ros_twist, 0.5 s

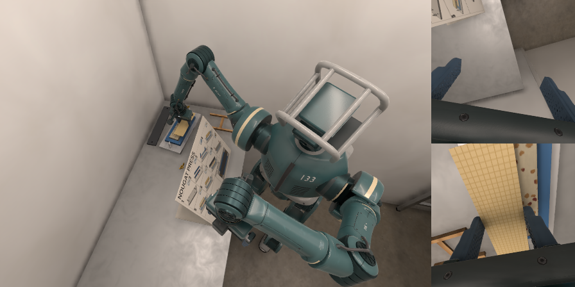R 74 -617 84, -17 -6 -98, 38 -92 -1, 55. L 415 -28 455, 0 0 -100, 0 100 0, 110. Base. Camera 549 47 1073, -41 -37 -83, -67 74 0

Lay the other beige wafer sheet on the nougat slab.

right_twist: {linear: {x: 0.036, y: -0.033, z: -0.023}, angular: {x: 0.00, y: 0.00, z: -0.01}}
right_gripper: {position: 0.053}
left_twist: {linear: {x: 0.000, y: 0.000, z: 0.000}, angular: {x: 0.00, y: 0.00, z: 0.00}}
left_gripper: {position: 0.110}
cmd_vel: {linear: {x: 0.000, y: 0.000}, angular: {z: 0.000}}
